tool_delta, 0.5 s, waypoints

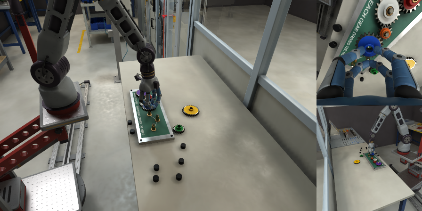R -32 609 812, 8 99 -7, 66 0 75, 17, tips 19 -16 146, 18 17 146, -18 4 142, -18 -5 142. Base. Camera 1548, 0 60 80, 100 0 0

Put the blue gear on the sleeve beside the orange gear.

R500499511500500501485t500535479i500452466m500464470r500536471 B500500500
